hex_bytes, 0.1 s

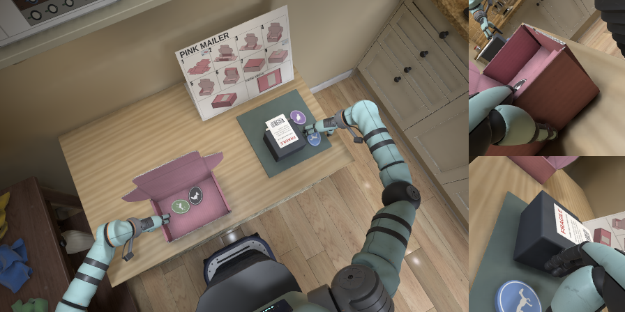R 308 1009 365, -1 100 0, -100 -1 3, 74, tips 12 -4 104, 18 83 105, 3 83 105. L -269 1054 39, 2 100 2, -89 3 -46, 5, tips 12 -46 103, 17 -63 105, 4 -64 104. Base. Camera 1940, 0 96 27, 100 0 0

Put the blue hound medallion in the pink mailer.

7FD80683B800800800156800800800800800800800800800800800800800800800FFF800800800800800800800800800800800800
